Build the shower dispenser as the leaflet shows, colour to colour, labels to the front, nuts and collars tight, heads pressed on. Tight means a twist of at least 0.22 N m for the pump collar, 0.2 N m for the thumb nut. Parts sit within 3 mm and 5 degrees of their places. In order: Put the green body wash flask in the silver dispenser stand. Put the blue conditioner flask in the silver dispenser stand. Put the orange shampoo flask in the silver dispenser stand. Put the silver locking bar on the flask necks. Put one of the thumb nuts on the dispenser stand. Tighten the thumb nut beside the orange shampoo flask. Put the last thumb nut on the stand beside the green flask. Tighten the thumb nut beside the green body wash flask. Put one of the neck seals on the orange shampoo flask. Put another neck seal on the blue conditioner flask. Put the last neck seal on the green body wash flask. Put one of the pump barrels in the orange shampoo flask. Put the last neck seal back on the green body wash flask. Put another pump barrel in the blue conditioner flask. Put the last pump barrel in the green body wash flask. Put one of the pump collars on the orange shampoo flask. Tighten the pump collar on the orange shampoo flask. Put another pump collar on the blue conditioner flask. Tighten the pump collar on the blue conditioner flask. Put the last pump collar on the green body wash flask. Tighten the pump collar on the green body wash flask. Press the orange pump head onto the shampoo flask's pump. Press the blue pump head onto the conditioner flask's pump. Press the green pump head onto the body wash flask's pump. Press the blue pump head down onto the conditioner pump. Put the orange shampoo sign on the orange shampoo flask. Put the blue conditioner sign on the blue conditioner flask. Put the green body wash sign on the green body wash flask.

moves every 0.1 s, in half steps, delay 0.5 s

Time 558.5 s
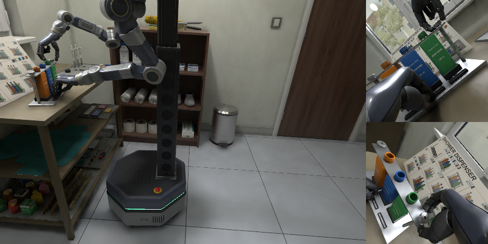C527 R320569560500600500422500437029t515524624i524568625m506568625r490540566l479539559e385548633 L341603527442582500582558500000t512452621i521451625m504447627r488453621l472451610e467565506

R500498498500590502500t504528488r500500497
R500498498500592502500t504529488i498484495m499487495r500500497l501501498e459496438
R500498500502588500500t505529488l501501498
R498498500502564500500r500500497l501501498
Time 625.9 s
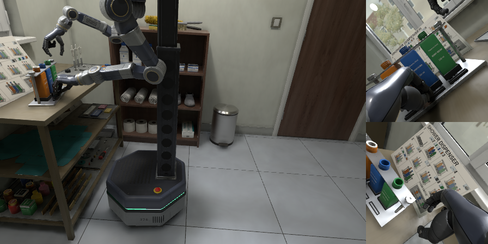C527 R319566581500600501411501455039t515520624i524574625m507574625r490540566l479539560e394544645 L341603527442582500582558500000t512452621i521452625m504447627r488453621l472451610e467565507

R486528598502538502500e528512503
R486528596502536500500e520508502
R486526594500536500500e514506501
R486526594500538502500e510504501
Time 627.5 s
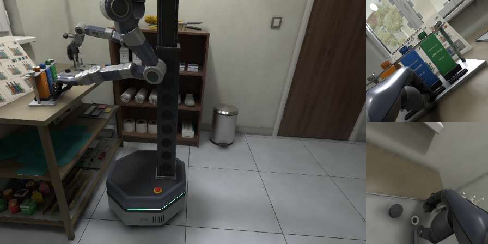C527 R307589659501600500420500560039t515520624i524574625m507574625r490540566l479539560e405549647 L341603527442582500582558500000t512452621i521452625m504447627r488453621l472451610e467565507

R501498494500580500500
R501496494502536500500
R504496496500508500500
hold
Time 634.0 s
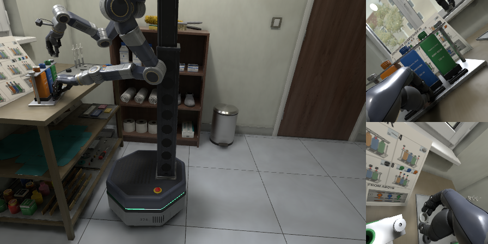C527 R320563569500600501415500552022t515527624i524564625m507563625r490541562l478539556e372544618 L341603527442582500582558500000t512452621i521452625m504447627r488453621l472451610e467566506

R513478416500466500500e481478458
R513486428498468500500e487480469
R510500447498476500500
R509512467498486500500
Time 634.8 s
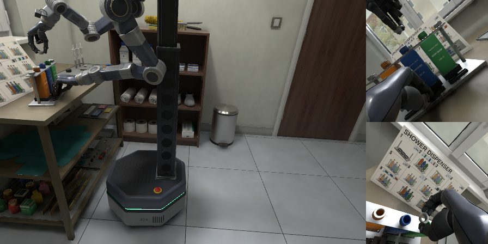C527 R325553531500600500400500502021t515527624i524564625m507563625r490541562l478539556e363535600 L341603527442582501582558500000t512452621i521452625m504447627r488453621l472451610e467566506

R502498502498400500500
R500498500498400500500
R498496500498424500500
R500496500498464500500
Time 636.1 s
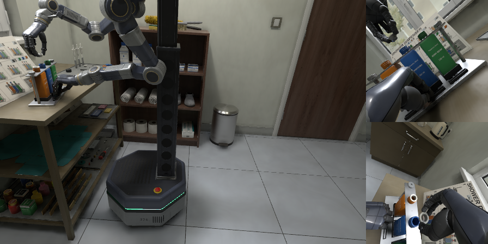C527 R326555528500600500460500409021t515527624i524564625m507563625r490541562l478539556e366536615 L341603527442582501582558500000t512452621i521452625m504447627r488453621l472451610e467566506

R500520500
R498540500e513516507
R500540500
R500526500
R502514498
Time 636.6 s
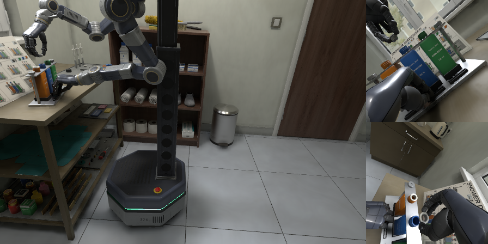C527 R326556528500600500459500409021t515527624i524564625m507563625r490541562l478539556e366537615 L341603527442582501582558500000t512452621i521452625m504447627r488453621l472451610e467566506

R502504498498500502500
hold
R502498500500500500500
hold
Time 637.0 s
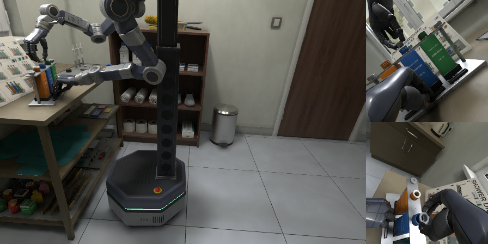C527 R325563528500600500460500409021t515527624i524564625m507563625r490541562l478539556e369540616 L341603527442582500582558500000t512452621i521452625m504447627r488453621l472451610e467565506

hold
hold
hold
R502502498
R502508498
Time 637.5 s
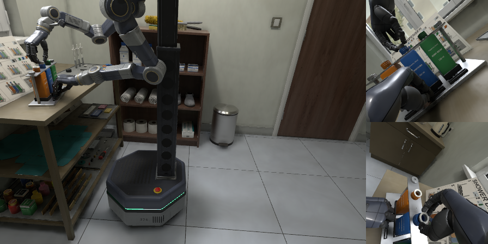C527 R325564528500600499460499409021t515527624i524564625m507563625r490541562l478539556e369540616 L341603527442582501582558500000t512452621i521452625m504447627r488453621l472451610e467566506

R502510498
R502510500
R502508500
R502506498
R502506498
R502506500
R502506500
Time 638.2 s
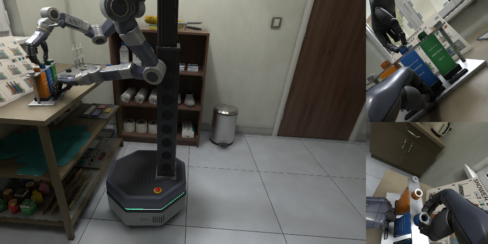C527 R325566528500600499460499409021t515527624i524564625m506563625r490541562l478539556e370541616 L341603527442582500582558500000t512452621i521452625m504447627r488453621l472451610e467566506

hold
hold
Rt500501500
Rt500501500i500500501
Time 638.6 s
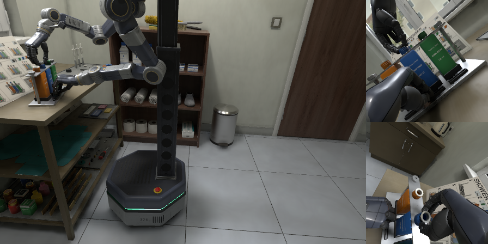C527 R325566528499600499460499409020t515527624i524563625m506562625r490541562l478539556e370542616 L341603527442582500582558500000t512452621i521452625m504447627r488453621l472451610e467566506

Rt500498500i500502500m500502500
Rt500497500i500503500m500503500
Rt500496500i500504499m500505500
Rt500492500i500509500m500511500r500500501l500500501
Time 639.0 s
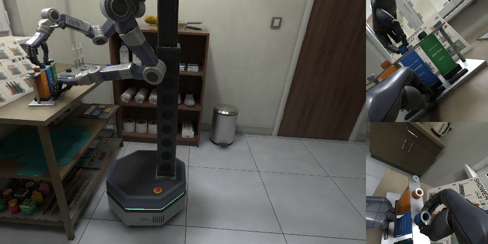C527 R325566528499600499460499409020t515527624i524563625m506562625r490541562l478539556e370542616 L341603527442582500582558500000t512451621i521452625m504447627r488453621l472451610e467566506

Rr500500502l500500502
Rt500496500i500506500r500499503
Rr500500502l500500502
Rr500500502
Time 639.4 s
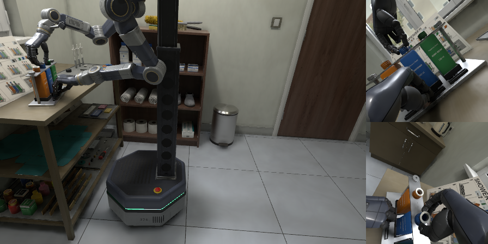C527 R325567528500600499460499409025t515525624i524565625m506564625r490541562l478539556e370542616 L341603527442582500582558500000t512452621i521452625m504447627r488453621l472451610e467566506

Ri500501500r500500501l501500501
hold
hold
R502486500
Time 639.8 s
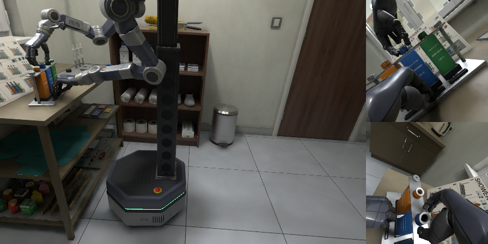C527 R325567528500600499460499409041t515518624i524574625m507575625r491541565l478539558e370542616 L341603527442582501582558500000t512452621i521452625m504447627r488453621l472451610e467566506

R502474500500498500500
R504478500499486506500
R506492501499472510500
R506498503499466512500
R504498502499466514500
R506498501499468514500e499494508
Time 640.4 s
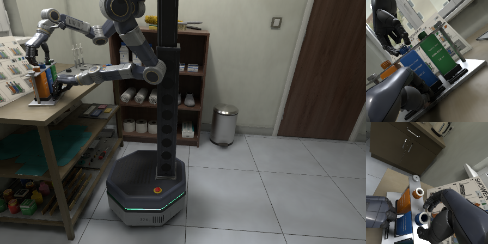C527 R325565528499600499460499408042t515518624i524575625m506575625r491541566l479539559e369541616 L341603527442582501582558500000t512452621i521452625m504447627r488453621l472451610e467566506

R506498501499468512500
R506498503499466512500
R506498503499466512500
R506498503499466512500
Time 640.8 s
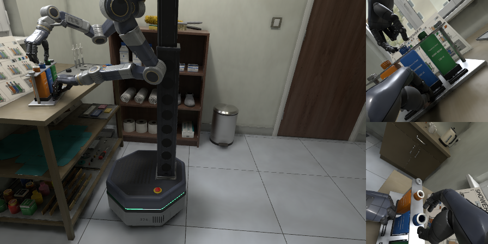C527 R326563528492600498480496402042t515518624i524575625m506575625r491541566l479539559e370541617 L341603527442582501582558500000t512452621i521452625m504447627r488453621l472451610e467566506

R506496501499466512500
R506496501499468512500
R506498503499468514500
R506498503499466514500
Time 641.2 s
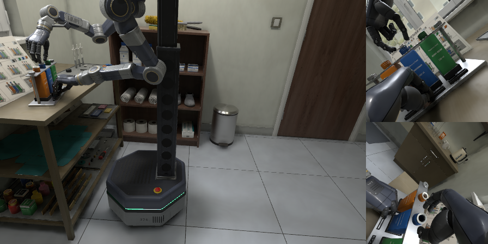C527 R327563529483598494506495400042t515518624i524575625m506575625r491541566l479539559e369540618 L341603527442582501582558500000t512452621i521452625m504447627r488453621l472451610e467566506

R504498502499466512500
R504498502499468512500e492488497
R504498502499470512500
R502502500501480508500
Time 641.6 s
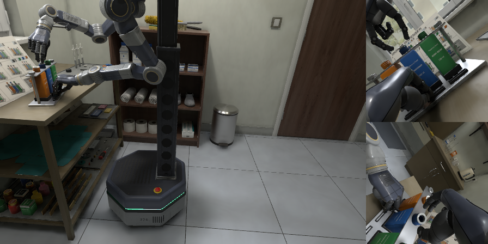C527 R328562529476596488531496405042t515518624i524575625m506575625r491541566l479539559e369539618 L341603527442582501582558500000t512452621i521452625m504447627r488453621l472451610e467566506

R500508496
R498510496
R498512496
R500512498
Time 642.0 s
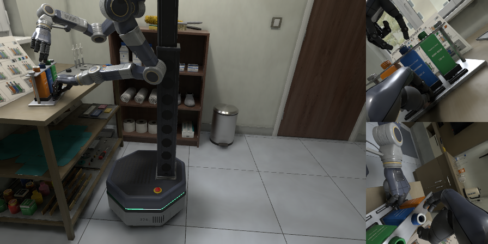C527 R328562529470593480554500416042t515518624i524575625m506575625r491541566l479539559e368538618 L341603527442582501582558500000t512452621i521452625m504447627r488453621l472451610e467565506

R500510498
R500506500
hold
hold
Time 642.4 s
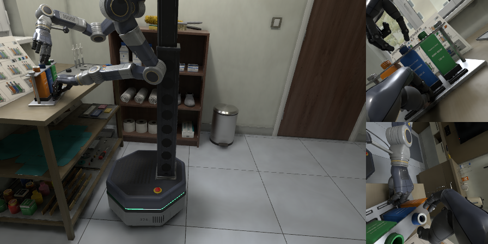C527 R327564529469593479559501419042t515518624i524575625m506575625r491541566l479539559e368538617 L341603527442582501582558500000t512452621i521452625m504447627r488453621l472451610e467565506

hold
R500498496
hold
R500498496
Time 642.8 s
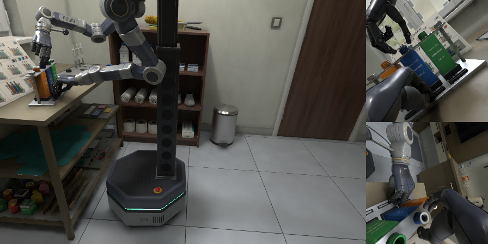C527 R327566529469593479559501419042t515518624i524575625m506575625r491541566l479539559e368539616 L341603527442582501582558500000t512452621i521452625m504447627r488453621l472451610e467565506

hold
hold
R502500500
Rt500503500i500497500m500496500
Rt500511500i500490500m500490500
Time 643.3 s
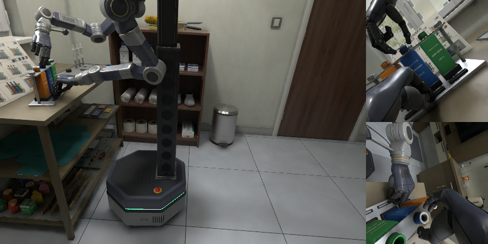C527 R327566528469593479559501419042t515518624i524575625m506575625r491541566l479539559e368539616 L341603527442582501582558500000t512452621i521452625m504447627r488453621l472451610e467565506

Rt500503500i500499500m500499500r500500499
Ri500499500m500498500r500499500
Rt500502500i500496500m500496500
Rt500503500i500496500m500495500
Ri500495500m500496500
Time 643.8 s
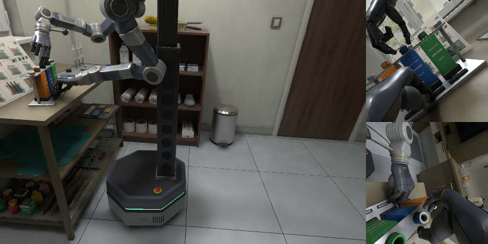C527 R327566528469593479559501419034t515521624i524571625m506571625r491541566l479539559e368539616 L341603527442582501582558500000t512452621i521452625m504447627r488453621l472451610e467565506

Rt500503500
Rt500503500i500498500m500499500
Rt500499500
Rt500501500m500499500r499501499l500500499
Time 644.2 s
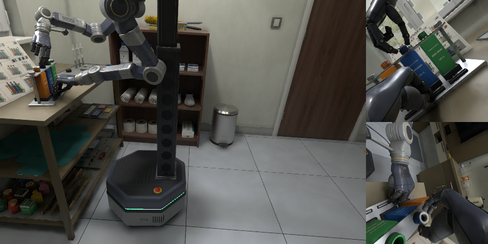C527 R327566528469593479559501419026t515525624i524567625m507566625r491540566l479539559e368539616 L341603527442582501582558500000t512452621i521452625m504447627r488453621l472451610e467565506

Rr499501498l500500498
Rt500503500i500498500m500498500r500500497
Rr500500497l500500498
Rt500503499i499497499
Rt500504499m500498499r500501499
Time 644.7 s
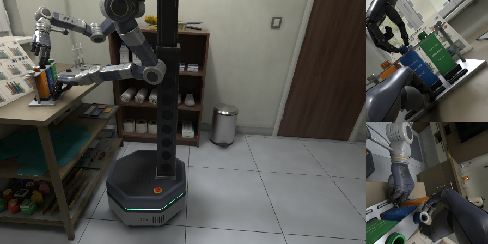C527 R327566528469593479559501419023t515526624i524565625m506565625r491540566l479539559e368539616 L341603527442582501582558500000t512452621i521452625m504447627r488453621l472451610e467565506

R502496500
R504494502
R504490502l500500499
R504488502
R504488502
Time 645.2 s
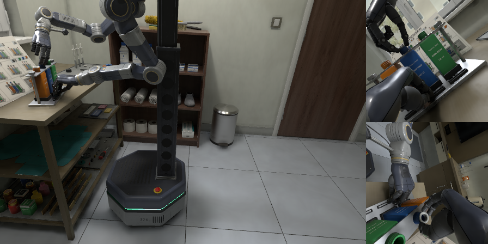C527 R327566528469593479559501419022t515527624i524564625m506563625r490540562l479539556e368539616 L341603527442582501582558500000t512452621i521452625m504447627r488453621l472451610e467566506

R504488502
R504492502
hold
hold
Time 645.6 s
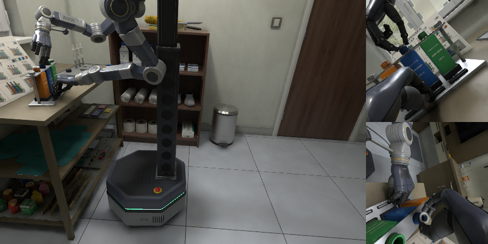C527 R327564528469593479559501419021t515527624i523564625m506563625r490541562l478539556e368538616 L341603527442582501582558500000t512452621i521452625m504447627r488453621l472451610e467565506

hold
R502490500500502498500
R500482500502506498500
R500482498504516496500
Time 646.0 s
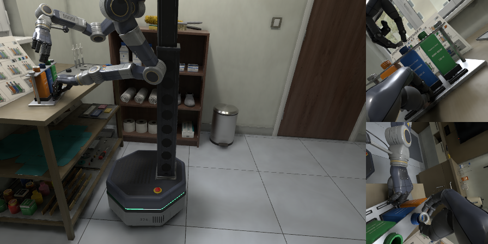C527 R328562529469593479559501419021t515527624i523564625m506563625r490541562l478539556e368538617 L341603527442582501582558500000t512452621i521452625m504447627r488453621l472451610e467566506

R502488496505526493500
R500490496505532491500e494490505
R500492496505534489500e494488505
R500492498505534487500
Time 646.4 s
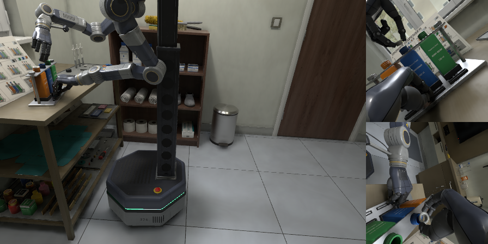C527 R328560529470593480557501418021t515527624i523564625m506563625r490541562l478539556e367537617 L341603527442582500582558500000t512452621i521452625m504447627r488453621l472451610e467565506

R500492496503534488500
R500492496503536490500
R498492498503536490500
R498494498501534490500
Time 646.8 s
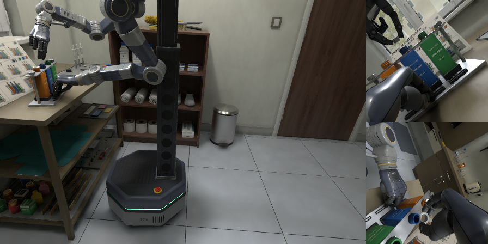C527 R327558529473596490537501407021t515527624i523564625m506563625r490541562l478539556e366535617 L341603527442582501582558500000t512452621i521452625m504447627r488453621l472451610e467566506

R498494496501534488500
R498496496499534488500
R496496496499534488500
R496496498499534488500e496494500
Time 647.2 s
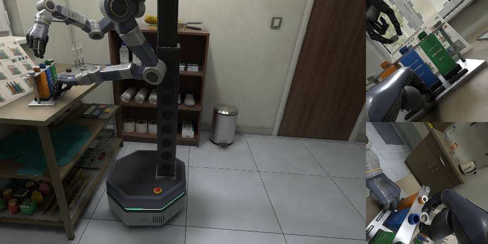C527 R327557529480598499511501401021t515527624i523564625m506563625r490541562l478539556e366534617 L341603527442582501582558500000t512452621i521452625m504447627r488453621l472451610e467566506

R496494498499534490500
R498496498497532490500
R500498498495528490500
R500498500497516494500
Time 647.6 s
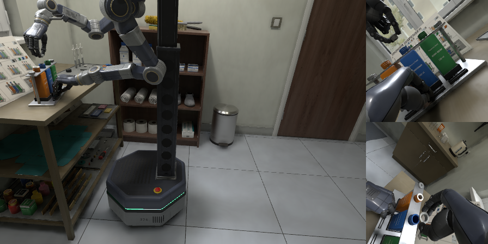C527 R326556528490599503485501401021t515527624i523564625m506563625r490541562l478539556e365534616 L341603527442582501582558500000t512452621i521452625m504447627r488453621l472451610e467566506

R500498500
hold
hold
R502522498500500500500
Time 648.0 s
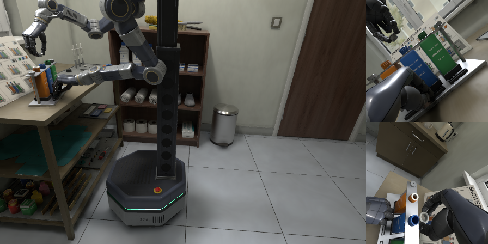C527 R326556528499600502462501408021t515527624i523564625m506563625r490541562l478539556e365534616 L341603527442582501582558500000t512452621i521452625m504447627r488453621l472451610e467566506

R502540498500500498500
R502540500500500496500
R502526500
R502514498498500500500
hold
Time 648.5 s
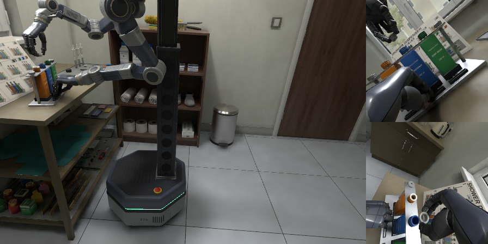C527 R325556528499600501460501408021t515527624i523564625m506563625r490541562l478539556e366535616 L341603527442582501582558500000t512452621i521452625m504447627r488453621l472451610e467566506

hold
R502498500
hold
hold
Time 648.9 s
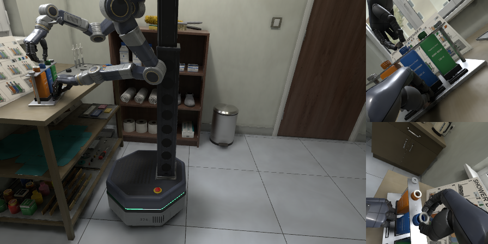C527 R326564528502600501460502408021t515527624i523564625m506563625r490541562l478539556e368539616 L341603527442582501582558500000t512452621i521452625m504447627r488453621l472451610e467566506

R502504500
R500508502
R500510502
R502510500
R502510500
R502508500
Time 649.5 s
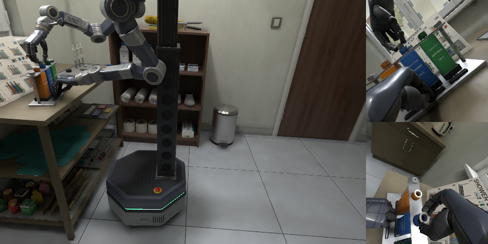C527 R326564528501600500460501408021t515527624i523564625m506563625r490541562l478539556e368539616 L341603527442582501582558500000t512452621i521452625m504447627r488453621l472451610e467566506

hold
hold
hold
Rt500502500i500499500
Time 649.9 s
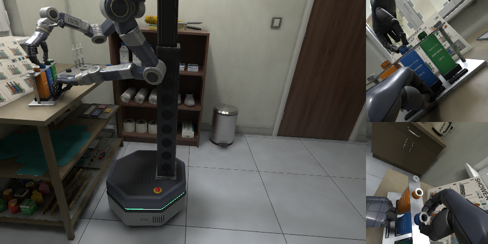C527 R326566528501600500460501408021t515527624i523564625m506563625r490541562l478539556e369540616 L341603527442582501582558500000t512452621i521452625m504447627r488453621l472451610e467566506

Rt500501500i500499500m500499500
Rt500498500i500502500m500502500
R500502500t500497500i500503500m500503500
Rt500496500i500504500m500505500
Rt500494500i500507500m500509500r500500501l500500501
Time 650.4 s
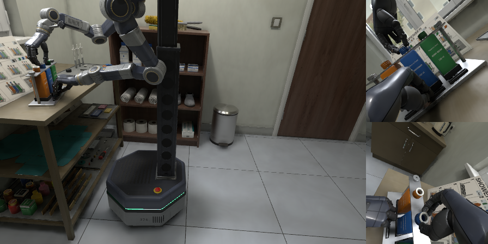C527 R326567528501600500460501408021t515527624i523564625m506562625r490541562l478539556e369540616 L341603527442582501582558500000t512452621i521452625m504447627r488453621l472451610e467566506

Rt501496500r500500502l500500502
hold
Ri500502500r500500502l501500502
Rm500501500r500500502
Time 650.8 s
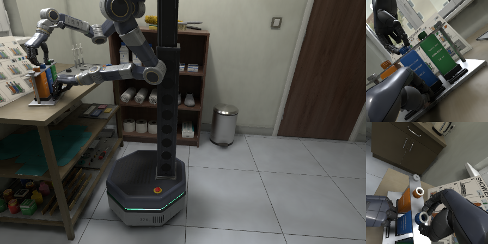C527 R325567528501600500460501408027t514524624i523567625m506565625r490541562l478539556e369541616 L341603527442582501582558500000t512452621i521452625m504447627r488453621l472451610e467566506

R502490502l500500502e494488505
R503472508500502500500m500501501r500499501l500500501
R500466522500510500500r500499501
R498474540500520500500
R496484557500528500500
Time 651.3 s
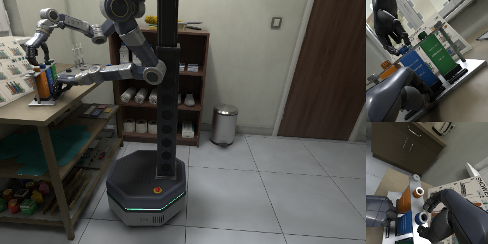C527 R325567528501600500460501408038t515520624i524573625m506573625r490541564l479539558e369541616 L341603527442582501582558500000t512452621i521452625m504447627r488453621l472451610e467566506

R497494569500532500500
R498502575502536500500
R496504577502538500500e537514542
R494504575500536500500e536512540
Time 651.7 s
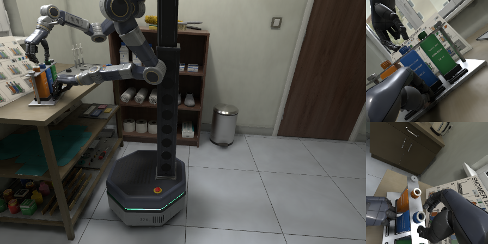C527 R325562532501600500455501411039t515520624i524573625m507574625r490540566l478539559e369538620 L341603527442582501582558500000t512452621i521452625m504447627r488453621l472451610e467566506

R494504575500536500500
R496506575502536500500
R496506573502536500500
R496504573502536500500
